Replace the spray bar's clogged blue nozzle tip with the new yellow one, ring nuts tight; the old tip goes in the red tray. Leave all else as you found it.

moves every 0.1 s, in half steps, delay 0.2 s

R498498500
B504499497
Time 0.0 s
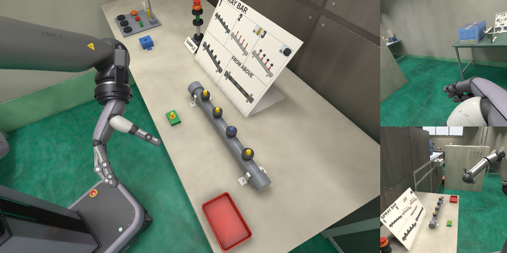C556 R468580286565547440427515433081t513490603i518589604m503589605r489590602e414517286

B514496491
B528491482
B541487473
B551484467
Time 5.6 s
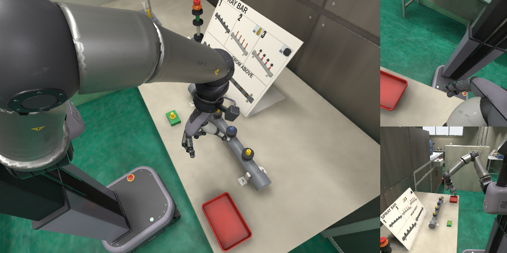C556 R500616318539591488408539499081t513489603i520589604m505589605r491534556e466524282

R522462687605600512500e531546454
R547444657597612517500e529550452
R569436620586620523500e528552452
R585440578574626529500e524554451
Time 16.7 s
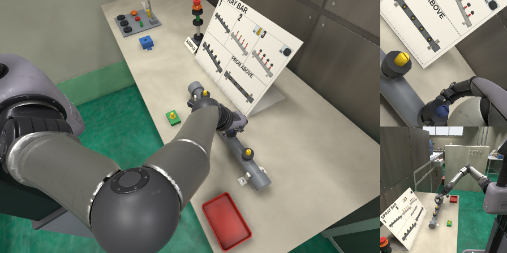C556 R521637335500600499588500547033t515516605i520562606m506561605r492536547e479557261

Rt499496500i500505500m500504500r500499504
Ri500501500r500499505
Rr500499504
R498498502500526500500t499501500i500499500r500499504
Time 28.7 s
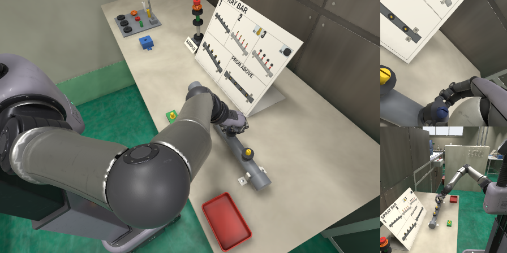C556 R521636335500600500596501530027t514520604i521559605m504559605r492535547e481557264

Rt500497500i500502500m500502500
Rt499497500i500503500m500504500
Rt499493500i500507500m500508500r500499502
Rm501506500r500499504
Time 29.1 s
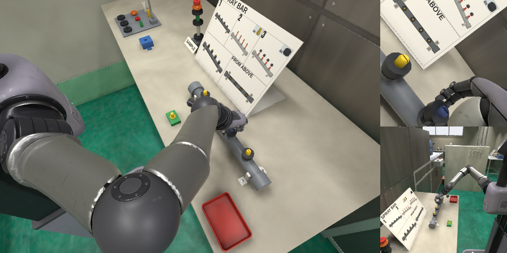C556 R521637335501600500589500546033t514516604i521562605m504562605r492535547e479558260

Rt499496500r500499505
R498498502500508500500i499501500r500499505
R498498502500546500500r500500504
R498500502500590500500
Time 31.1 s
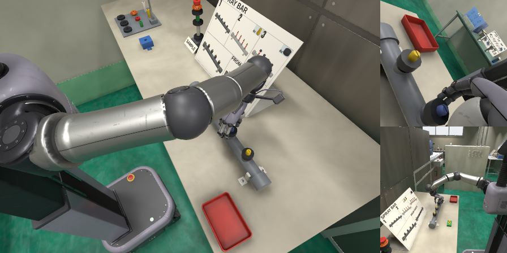C556 R521637335500600500414501449045t513510604i520567606m505568606r492534556e491569301

R498498500500648500500
R498496500500648500500
R496496499500648500500
R496496499502648500500t500505500i500496500m500495500
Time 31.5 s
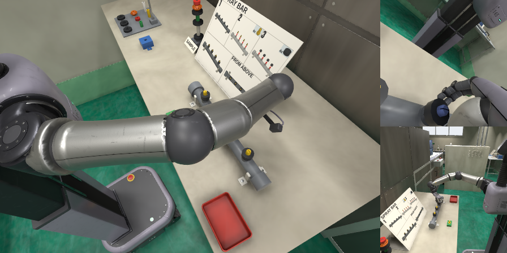C556 R521637335501600499404501529045t513510604i520567606m505568606r492534556e491570287

R496498501502648500500i500495500
R496496501502642500500t500505500i500495500m500495500
R496494501504604501500t500504500i500495500m500495500
R495492503504562499500t500504500i500499500m500495500
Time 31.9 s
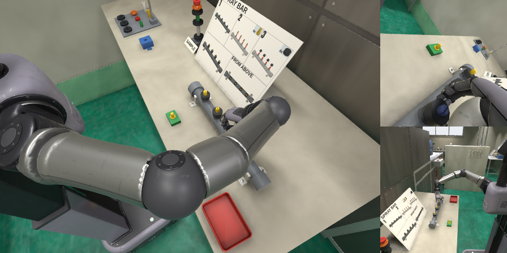C556 R521637335500600498457502590036t513515604i520563606m505563606r492534556e485567267

R496494501502528498500t500504500m500499500
R498498502500504500500t500499500i500499500m500498499
R498498500500458500500t501507499i500494499m500495498r500500499
R498498502498410500500t501513497i499492498m500492497r500500497
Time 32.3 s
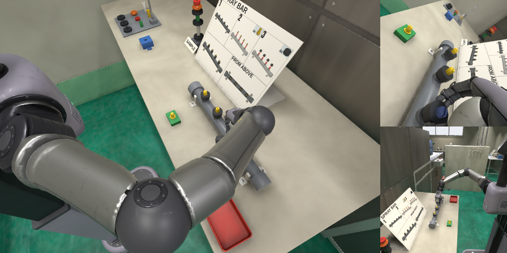C556 R521636335500600500483500599032t513517605i520562606m505561606r492534556e482566261

R498500502500374500500t501514497i499492498
R496498501500356502500t501515496i499491498m500491497r500500498
R496498501502352502500t501517496i499489498m500490497r500500498
R496498501500350502500t501520494i499488497m500489496r500500498
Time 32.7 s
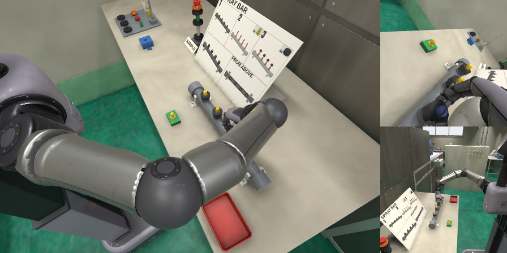C556 R521636335501600499432501573028t513519604i520560605m505560605r492534553e487568274

R496498501500350502500t501518495i499489497m500490497r500500498
R496498501500350502500t502520494i499489497m500489497r500500498
R496498501500350502500t502523493i498488497m500488496r500500498
R496498499500352500500t502526491i498487496r500500498
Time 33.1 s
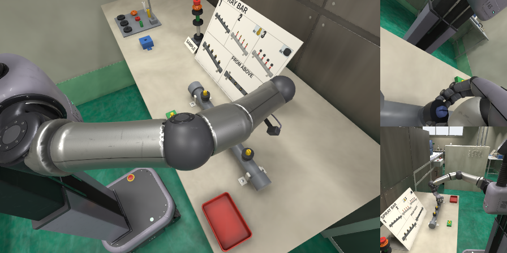C556 R521636335501600500400501498027t513519604i520559605m505559605r492534550e491570293

R498498500498352500500t502526491r500501498
R498498500498350500500m500488496
R498498500498350500500
R498498500498350500500
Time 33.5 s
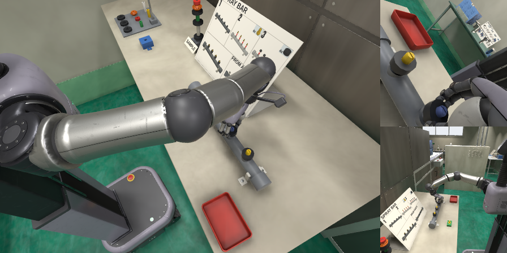C556 R521636335500600500434501425027t513520604i520559605m505559605r492535548e490567302

R498500500500352502500r500501499
R498500500500352502500
R498500500500352502500
R498500500500350500500e490472422
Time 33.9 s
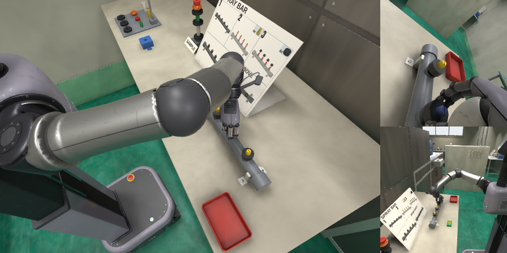C556 R521636335500600500511500401027t513520604i520559605m505559605r492536547e489560298

R498500502500350500500
R498500502500350500500
R498500502500352500500
R498500502500352500500
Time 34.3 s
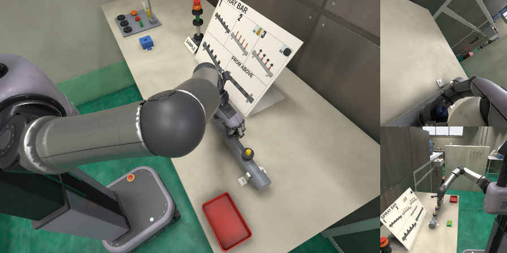C556 R521636335500600500582500442027t513520604i520559605m505559605r492536547e487555284

R498500502500352500500
R498498502500356500500e457530384
R498494502500386498500
R498490500500422498500
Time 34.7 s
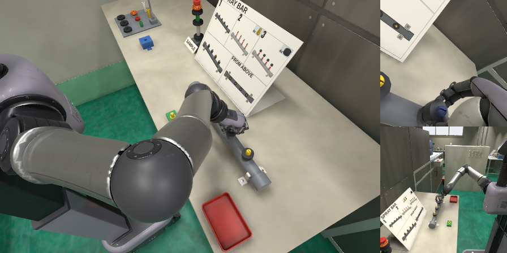C556 R521636335499600500598501521027t513520604i520559605m505559605r492536547e481557265

R498490500500458498500
hold
Rt502517495i499490498m500491497
hold
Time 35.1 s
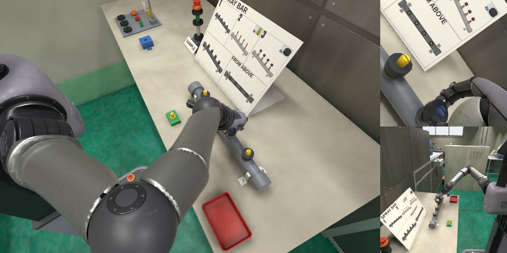C556 R520635335501600500584500554027t512520604i520559605m505559605r492536547e478559258

hold
hold
R498478502
R496458499t502515496i498491498m500492497
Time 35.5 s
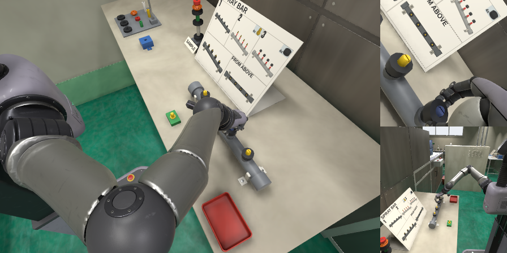C556 R521635335500600500584500554027t512520604i521560605m505559605r492536547e478559258

R487446492500502500500t502514496m500493497
R473452480500504500500t502514497m500493498
R449480460500506500500
R429512447500508500500t501514497i499492498m500494498
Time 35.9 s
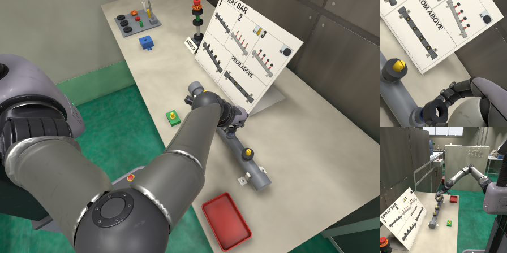C556 R519628333500600500585500553027t513519604i520560605m505559605r492536547e475558254

R425556446500508500500t501515496
R432588455500510500500t502517496i499491498m500493498
R445606465t502519495i499490498m500492498
R457606473500508500500t501513497i499493499m500495499
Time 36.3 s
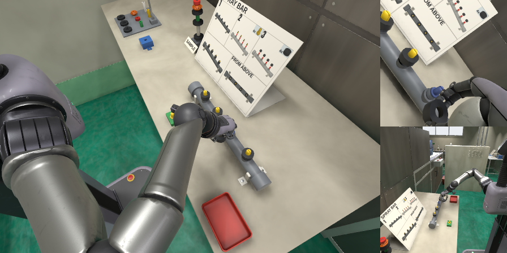C556 R508634325501600500587499549027t513519604i520559605m505559605r492536547e468573242

R470590481500506500500m500494498
R483572489500506502500i498492498
R492552497
R498538502t501510498i499494499m500496499
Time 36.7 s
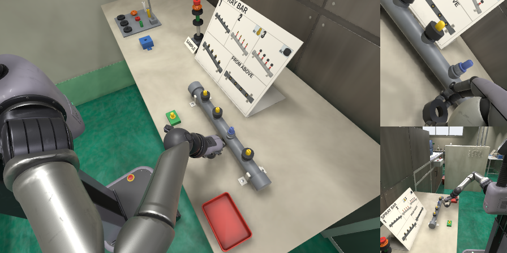C556 R503650321501600500589499546028t513519604i520560605m505559605r492536547e467576242

R497522504500498500500t500503500i500498500m500499500
R500510502500496500500t500499500i501501500m500501500
R500504502t500498500i500502500m500502500
Rt500497500i500504500m500503500
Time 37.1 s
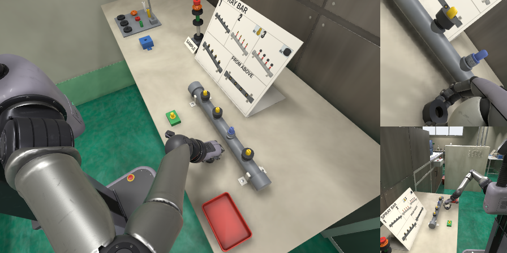C556 R503655321500600500589500546030t513518605i520560606m505560606r492536547e471572246

Rt500497500i500505500m500504500
Rt500494500i500507500m500507500r500499504
Rr500498505
Rr500498506
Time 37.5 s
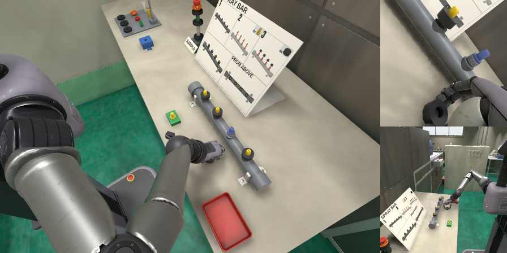C556 R503655321500600500589500546039t513514605i520566606m505565606r492536548e471572246

R498494500t500503500i500496500m500497500r500499506
R500466500t500508499i499497499m500496499r500500503e470526473
R500434502500498498500t500503500i500497500r500500502e447570450
R499402504500490498500t500505500i500497500m500497500e425604444
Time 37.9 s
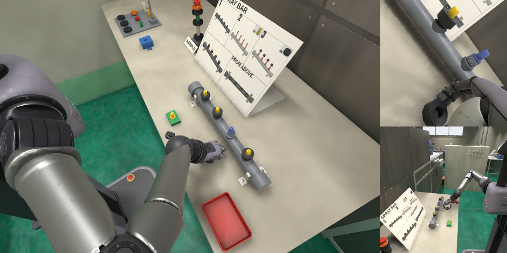C556 R503654321500600500589500546039t513514604i520566605m505565605r492534555e470573245

R497386504500480498500t500498500i500499500m501500500e430598455
R507386509501474494500e457562477
R517400519502472488500m500501500e487520494
R528428528506478477500
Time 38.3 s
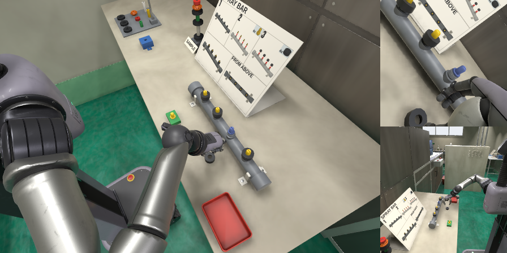C556 R503637321501600501585499553036t513515604i520564605m506564605r492534556e460587237

R535454534509482469500
R541476538512488461500
R544488543514488460500
R546494545514490458500
